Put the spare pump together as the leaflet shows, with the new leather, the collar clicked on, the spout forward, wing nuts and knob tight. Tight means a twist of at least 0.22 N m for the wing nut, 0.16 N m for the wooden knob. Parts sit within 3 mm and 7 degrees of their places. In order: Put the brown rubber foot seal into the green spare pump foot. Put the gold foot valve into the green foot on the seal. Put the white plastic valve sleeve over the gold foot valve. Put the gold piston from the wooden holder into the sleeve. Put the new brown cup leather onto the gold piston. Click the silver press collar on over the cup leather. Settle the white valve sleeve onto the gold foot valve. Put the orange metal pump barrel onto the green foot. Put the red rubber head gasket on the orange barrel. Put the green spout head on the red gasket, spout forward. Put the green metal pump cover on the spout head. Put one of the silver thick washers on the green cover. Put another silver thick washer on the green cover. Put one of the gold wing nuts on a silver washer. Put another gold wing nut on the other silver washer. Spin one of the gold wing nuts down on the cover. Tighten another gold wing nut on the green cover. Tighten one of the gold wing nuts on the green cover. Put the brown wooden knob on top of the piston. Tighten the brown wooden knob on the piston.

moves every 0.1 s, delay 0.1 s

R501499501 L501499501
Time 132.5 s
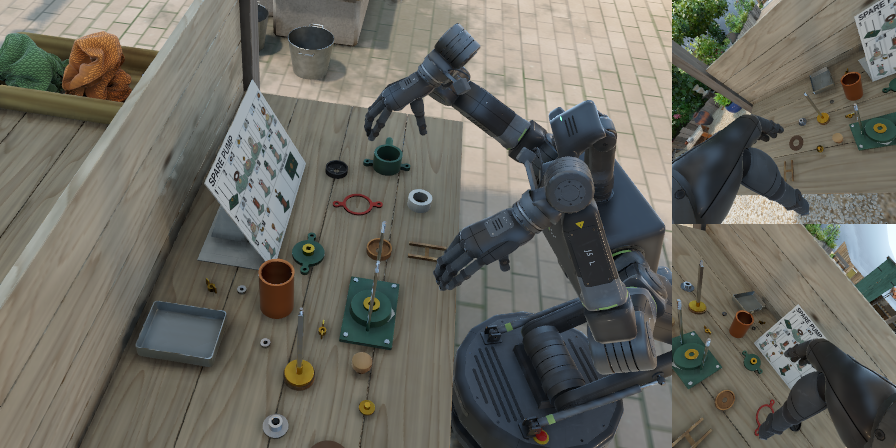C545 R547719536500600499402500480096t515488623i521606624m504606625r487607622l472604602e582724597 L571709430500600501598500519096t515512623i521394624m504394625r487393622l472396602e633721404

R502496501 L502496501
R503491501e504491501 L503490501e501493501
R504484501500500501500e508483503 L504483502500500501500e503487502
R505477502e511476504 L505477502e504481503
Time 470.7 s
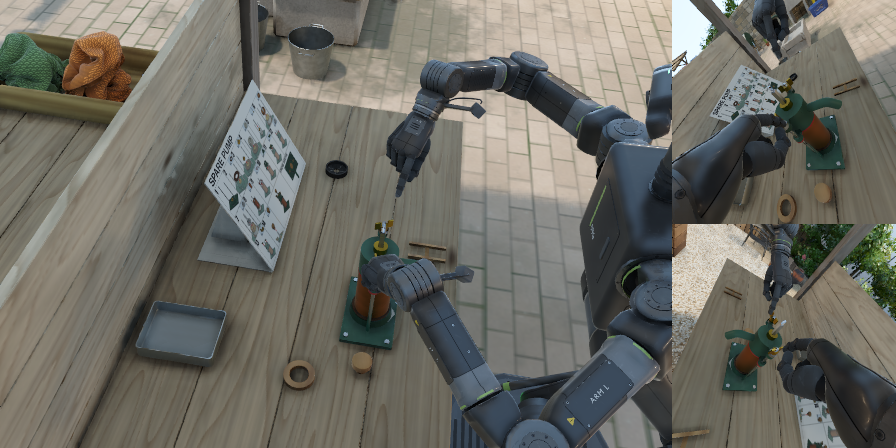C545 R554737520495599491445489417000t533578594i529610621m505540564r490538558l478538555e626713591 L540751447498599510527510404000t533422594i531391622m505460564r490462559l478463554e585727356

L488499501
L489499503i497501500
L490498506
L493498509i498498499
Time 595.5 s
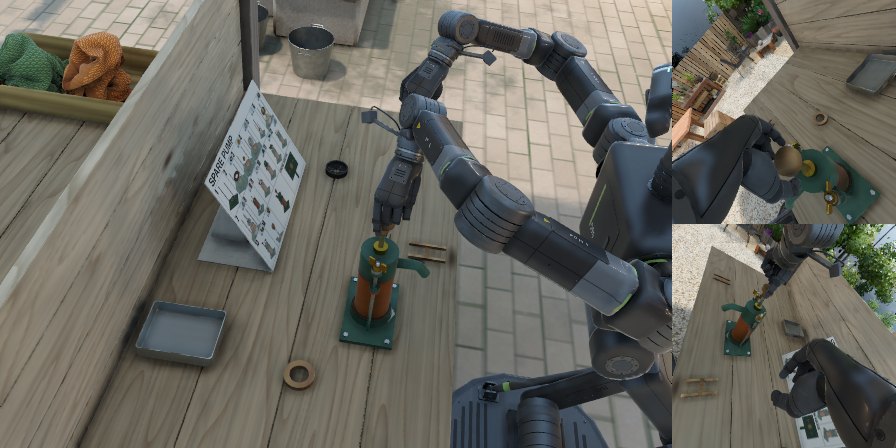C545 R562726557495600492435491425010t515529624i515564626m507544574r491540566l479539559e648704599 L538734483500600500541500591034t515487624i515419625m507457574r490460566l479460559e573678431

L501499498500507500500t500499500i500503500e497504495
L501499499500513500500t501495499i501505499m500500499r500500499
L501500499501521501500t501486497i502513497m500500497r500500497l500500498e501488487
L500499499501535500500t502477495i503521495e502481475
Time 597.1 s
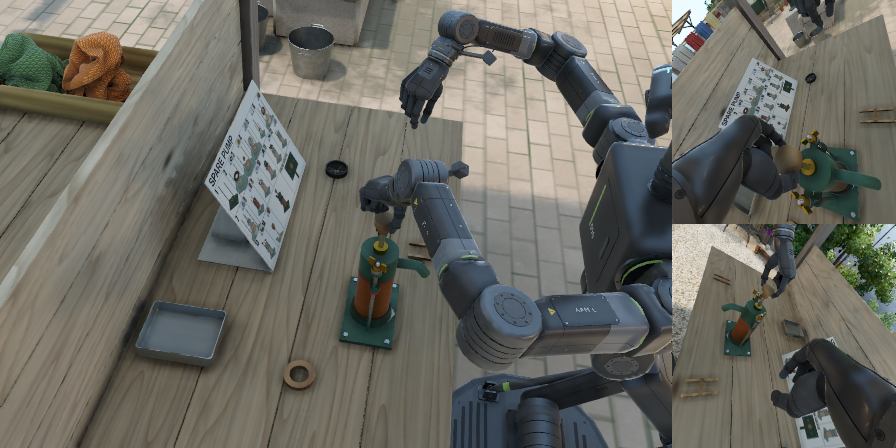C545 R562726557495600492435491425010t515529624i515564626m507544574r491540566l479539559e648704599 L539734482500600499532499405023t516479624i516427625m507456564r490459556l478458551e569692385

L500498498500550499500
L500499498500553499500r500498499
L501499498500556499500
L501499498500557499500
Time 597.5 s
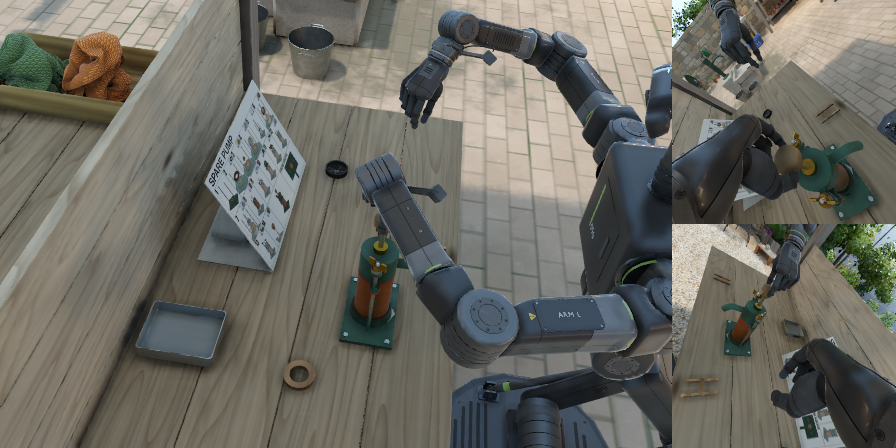C545 R562726557495600492435491425010t515529624i515564626m507544574r491540566l479539559e648704599 L539734481499600499461499408022t516478624i516427625m507455562r490457556l478458551e565701396

L501499498500558499500e497498565
L501499498499557499500
L501498498499540499500
L501498498499519499500
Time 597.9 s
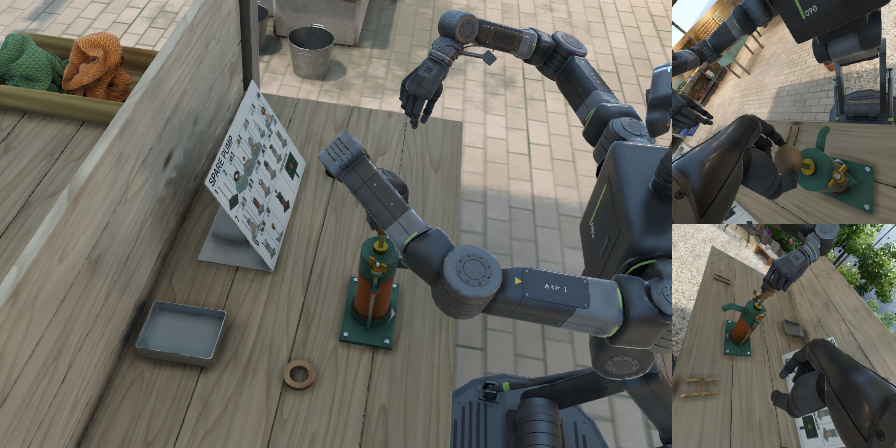C545 R562726557495600492435491425010t515529624i515564626m507544574r491540566l479539559e648704599 L539734482500600500412499453022t516478624i516427625m507455562r490457555l478458551e565701415

hold
hold
hold
L501499498500498500500t501487497i502515497
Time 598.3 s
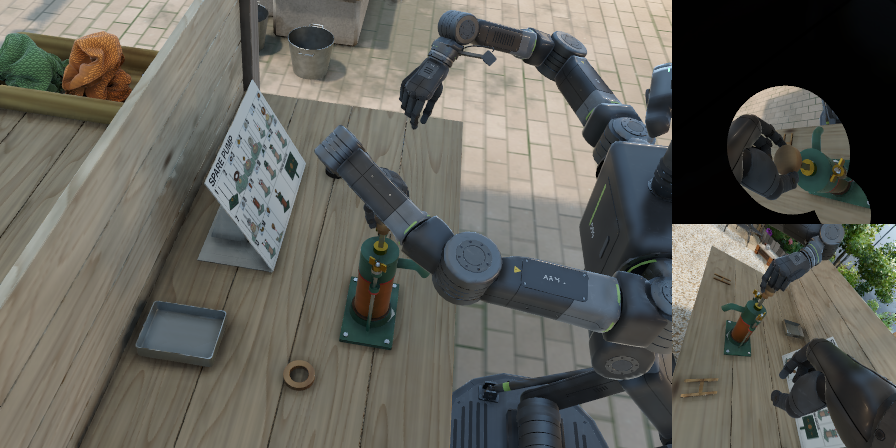C545 R562726557495600492435491425010t515529624i515564626m507544574r491540566l479539559e648704599 L538734481500600499408500461022t515478624i516427625m507455562r490457555l478458551e566700421

L501499498500497500500t500498500i500503500
L501499498500494500500t500501500i500499500
L501499498500489500500t501501500i500499500
L501499498500481500500t501502500i500499500e497501477
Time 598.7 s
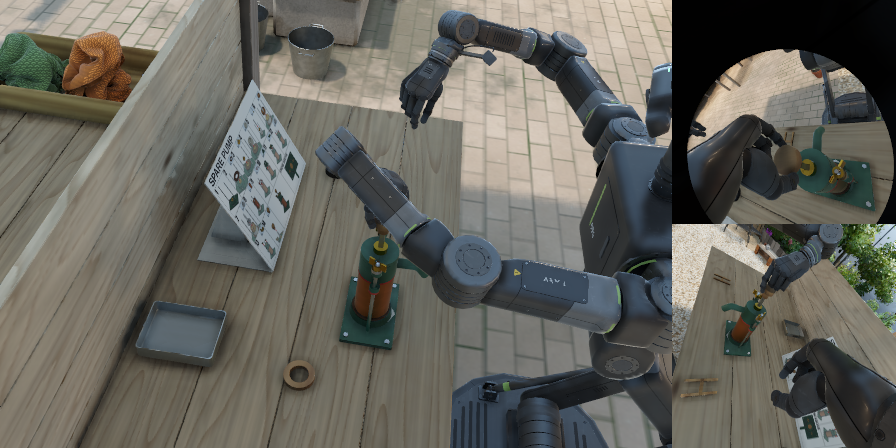C545 R562726557495600492435491425010t515529624i515564626m507544574r491540566l479539559e648704599 L538734481500600499410500456025t515480624i516425626m507455562r490457555l478458551e565700420

L501499499500472500500t501502500i500498500
L501499499500460500500t500508500i500494500m500501503r500502502l500501502
L501499499500450500500t500507500i500493499m500501507r500501504l501502503e501501447
L501499498501445500500i500497500m500501509r500502507l501502506
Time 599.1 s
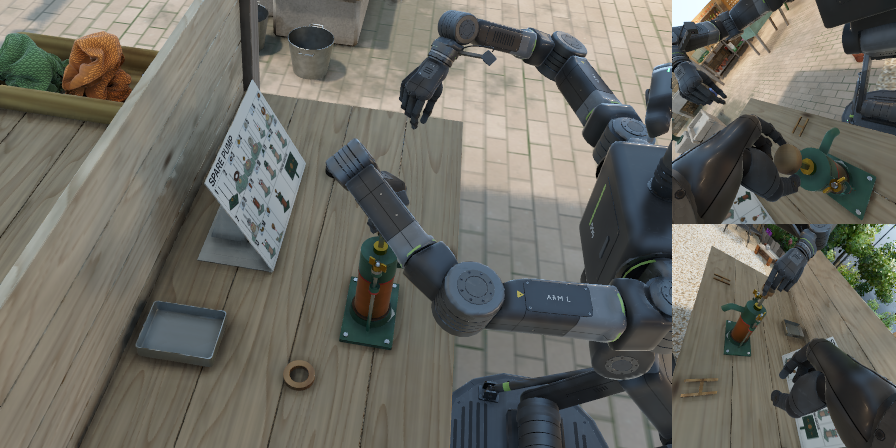C545 R562726557495600492435491425010t515529624i515564626m507544574r491540566l479539559e648704599 L539734481500600498439499421032t515485624i516420626m507456564r490458557l478459552e564701407

L502499499501444500500l500501504
L502498500501447500500m500500504r500501502e510477464
L502498500501450500500m500500503r500500502l500500502
L501498500501453501500i499500500r500500502e511465485
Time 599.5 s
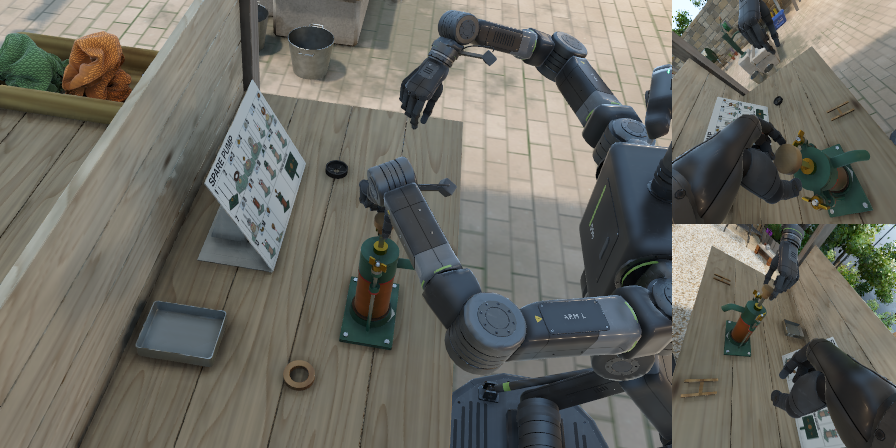C545 R562726557495600492435491425010t515529624i515564626m507544574r491540566l479539559e648704599 L539734481501600499510499400036t515488624i516419626m507457573r490459562l478460557e567697388

L502499499501454501500
L501499499501454500500r500500502l501500501
L501500499501453500500
L500499499500451500500l500500501
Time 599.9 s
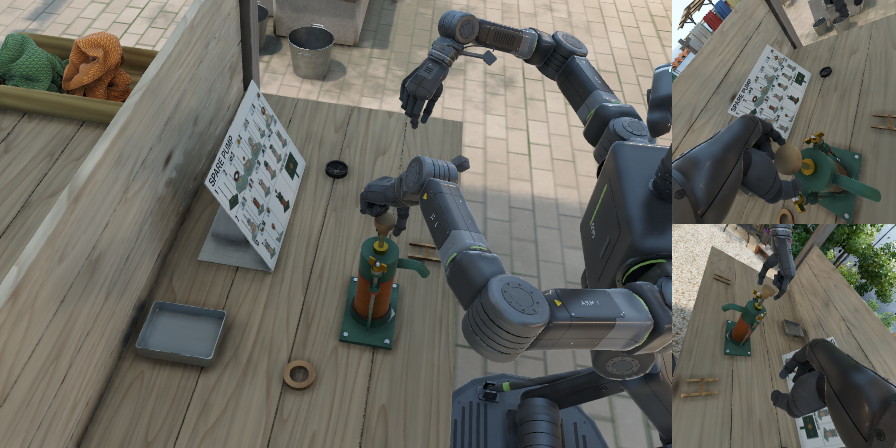C545 R562726557495600492435491425010t515529624i515564626m507544574r491540566l479539559e648704599 L539734482501600500573499432036t515488624i515418626m507457574r490459565l479461559e571681387

L501498500500448500500
L501499500500445500500
L501499500500443500500
L500498499499443500500e503490554
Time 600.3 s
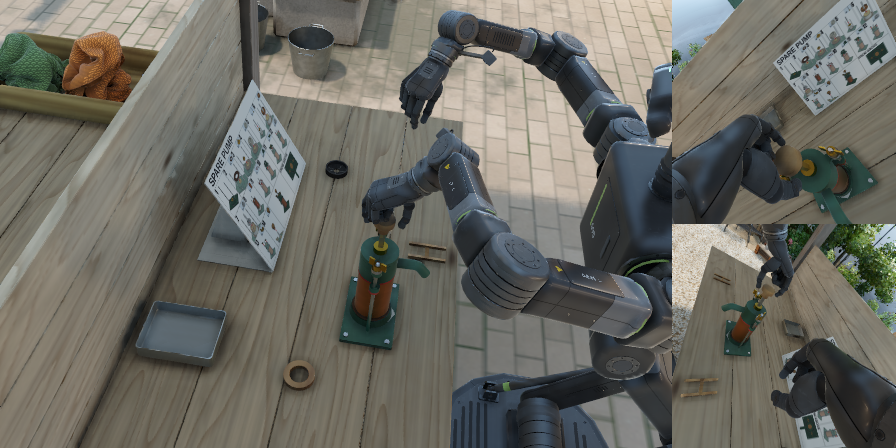C545 R562726557495600492435491425010t515529624i515564626m507544574r491540566l479539559e648704599 L539734483501600501599500490036t515488624i515418626m507457574r490459565l478460559e571676398

L501499498499442500500
L502499498499443500500
L502499499500443499500
L502499499500444499500e501522546
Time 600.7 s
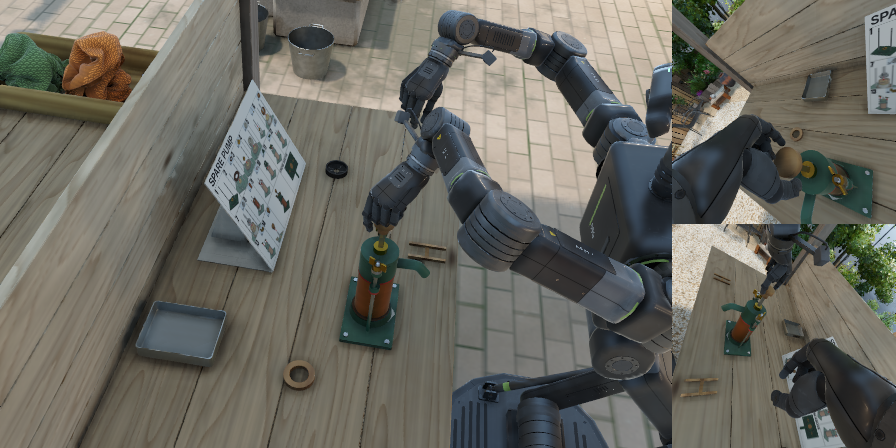C545 R562726557495600492435491425010t515529624i515564626m507544574r491540566l479539559e648704599 L538734483499600501577500564036t515488624i515418626m507457574r490459566l478460559e572674418

L502500499499461499500
L502500498499483499500
L502499498
hold
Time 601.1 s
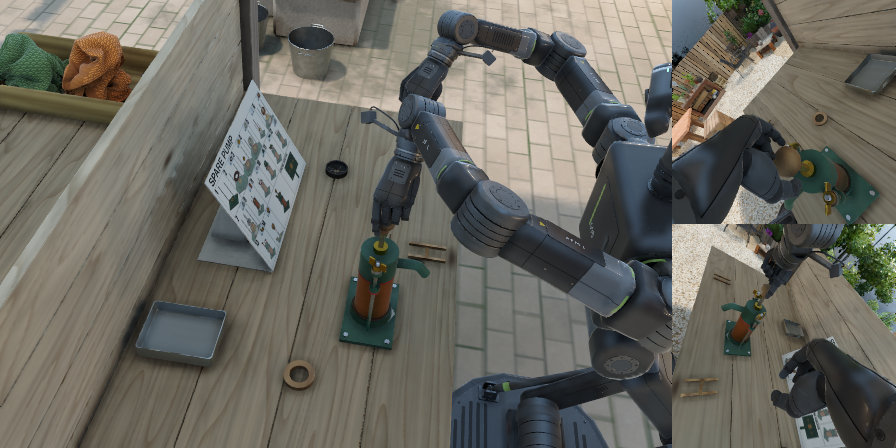C545 R562726557495600492435491425010t515529624i515564626m507544574r491540566l479539559e648704599 L538734483500600500541500591036t515488624i515418626m507457574r490459566l478460559e572680431

hold
hold
L501500499t499498500i500502500
Lt499492500i500507500
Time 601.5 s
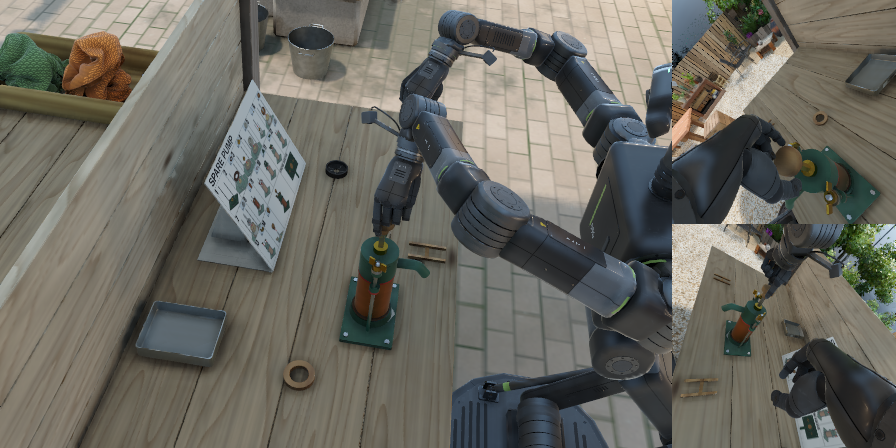C545 R562726557495600492435491425010t515529624i515564626m507544574r491540566l479539559e648704599 L538734483500600500541500591036t515488624i515419626m507457574r490459566l478460559e572680431

L500500498t499488500i500512500
L500500498500502500500t500493500i500508500
L501499498500504500500t501495500i501506499m500500499
L501499498500507501500t502486498i502513497m500500497r500500498l501500498
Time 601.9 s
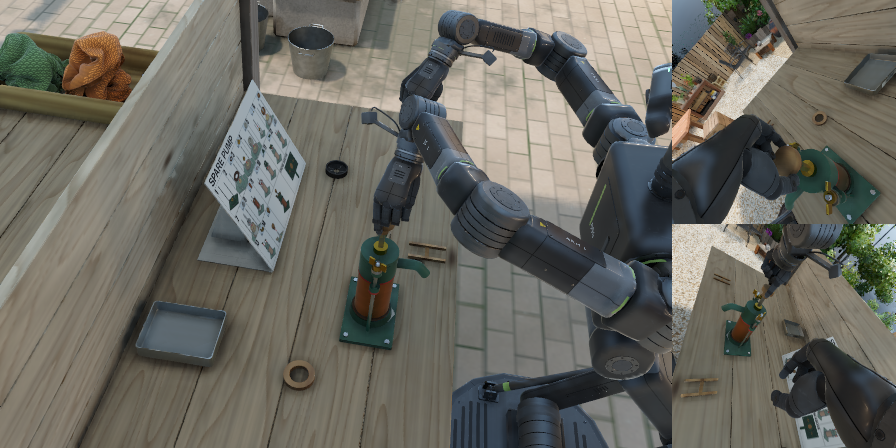C545 R562726557495600492435491425010t515529624i515564626m507544574r491540566l479539559e648704599 L538734483500600500543500590025t514481624i514427626m507457574r490459566l478460559e572680431

L501499498500513501500t502477494i503521494r500500497
L501499499501521500500t501476494i503521494m500500497l501500497e502486487
L500499499501535500500t501474493i503524493m500500497r500500497e502481476
L500499498500548500500m500500497r500500497l501500498
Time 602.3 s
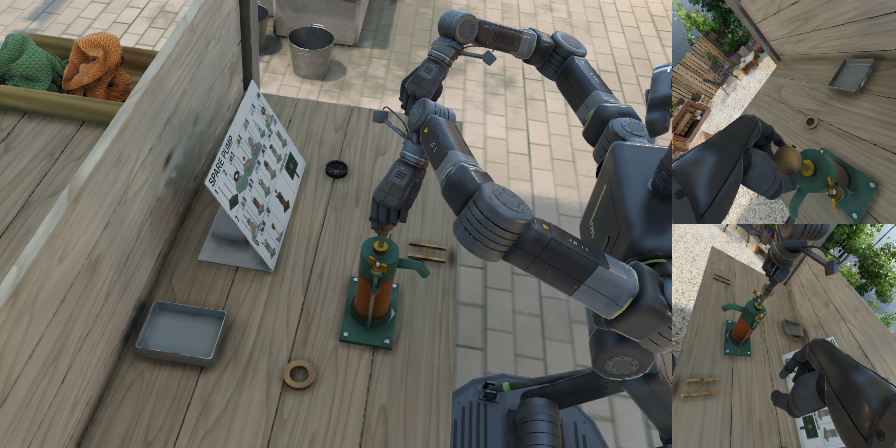C545 R562726557495600492435491425010t515529624i515564626m507544574r491540566l479539559e648704599 L538734483500600501568499574023t515480624i515428625m507457570r490459562l479460556e573675424

L501499498500555500500m500500497l500500498
L501499498500556500500m500500497r500500497l500500498
L501499498500555500500
L501499498500555500500t500475493m500500497r500499497l500499498
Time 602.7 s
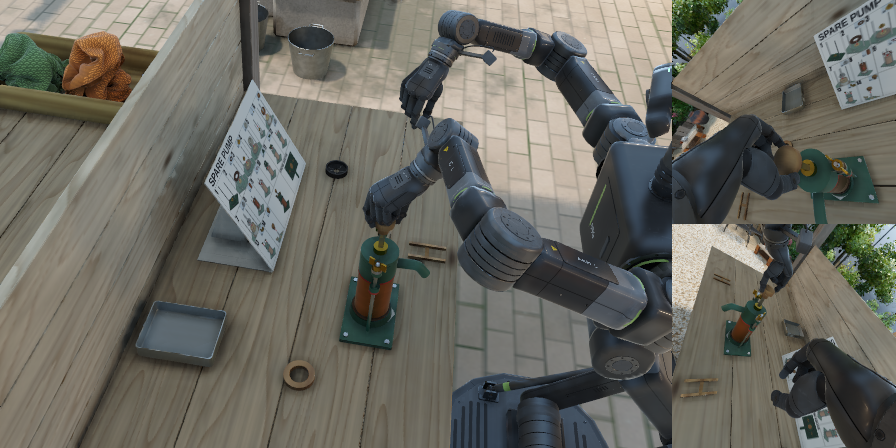C545 R562726557495600492435491425010t515529624i515564626m507544574r491540566l479539559e648704599 L539734483500600500599500515023t516480624i514428625m507457567r490459559l479460554e571675409

L501499498501556500500e499517451
L501499498501555500500
L501499498501552500500m500499498r499499499l500499498
L501499498501549499500
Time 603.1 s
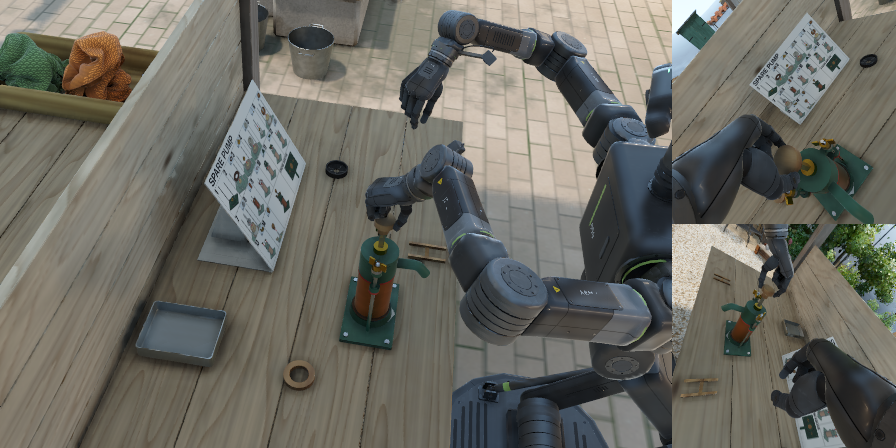C545 R562726557495600492435491425010t515529624i515564626m507544574r491540566l479539559e648704599 L539734482500600500581500441022t516479624i514428625m507457564r490459557l479459552e571681391

L500499498500547499500
L500499498500546499500t499476494m500499500r500499499
L500499498501541500500e492532506
L500499498501525499500
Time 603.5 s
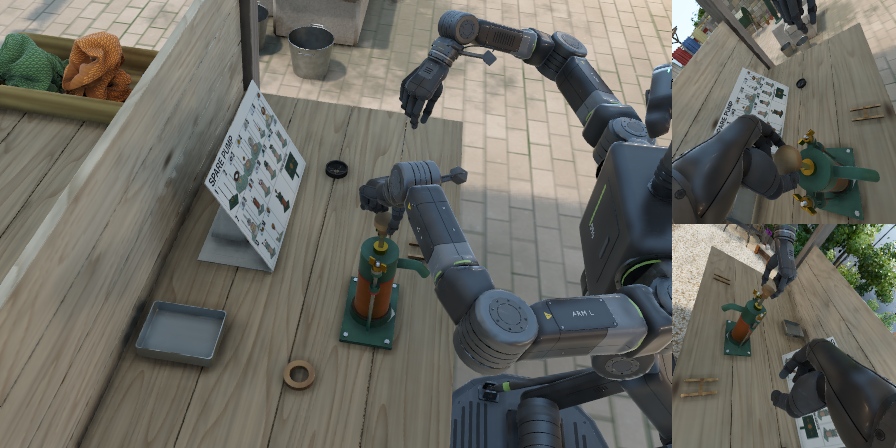C545 R562726557495600492435491425010t515529624i515564626m507544574r491540566l479539559e648704599 L539734482500600499529499404023t516479624i514427625m507455563r490457556l478459551e569692385

L500499498501510499500
hold
hold
L500499498499520500500e495516513
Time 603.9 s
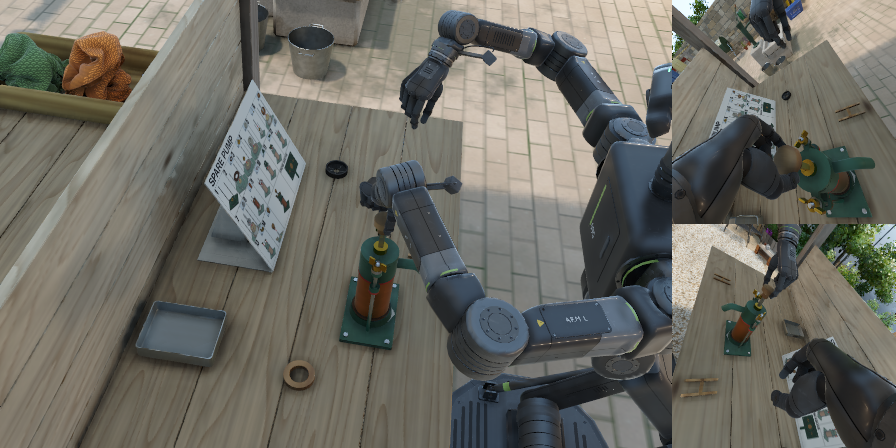C545 R562726557495600492435491425010t515529624i515564626m507544574r491540566l479539559e648704599 L539734482500600500514500401023t516479624i514427625m507455563r490457556l478459551e568697386

L500499498499541500500t498476493i504525493
L500499498500552499500
L500499498500552499500
L500499498500549499500e497499549
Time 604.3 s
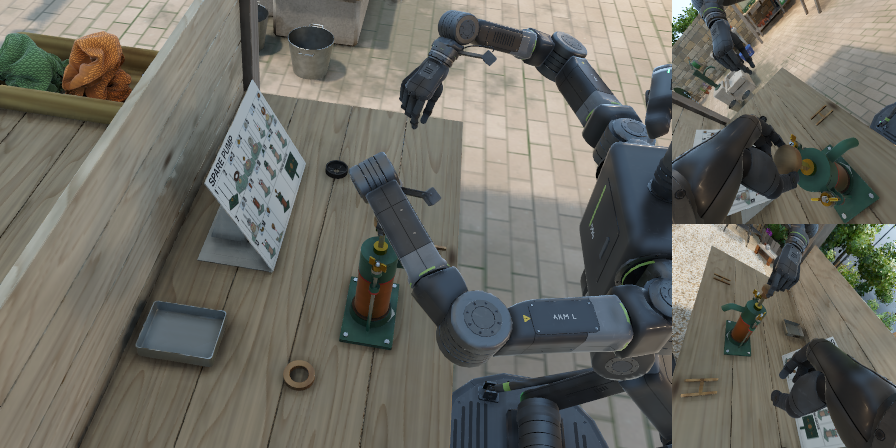C545 R562726557495600492435491425010t515529624i515564626m507544574r491540566l479539559e648704599 L539734481500600499461499408023t516478624i514427625m507455563r490457556l478459551e565704395

L501499498500546500500
L502499498500544500500t495478494
L502499498499538500500
L501499499499524500500t492478494i505527492
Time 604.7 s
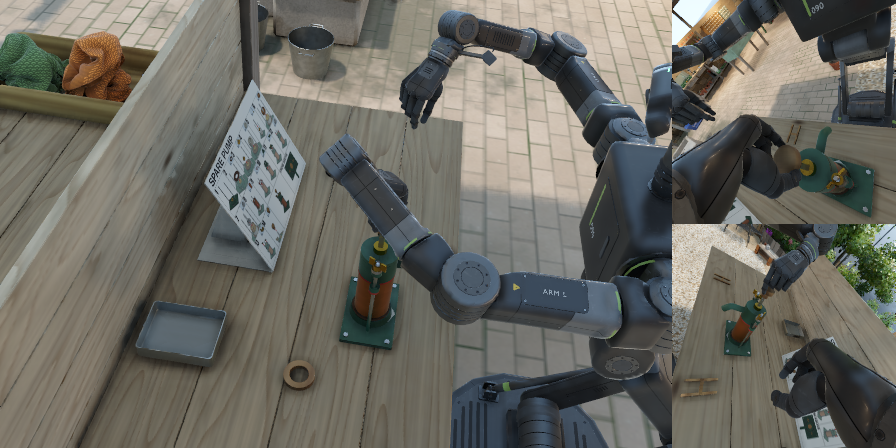C545 R562726557495600492435491425010t515529624i515564626m507544574r491540566l479539559e648704599 L539734481500600500415500448022t520477624i514427625m507455563r490457556l478459551e564703413

Lt490479493
hold
Lt489479494i504527492
hold
L500499501500496501500
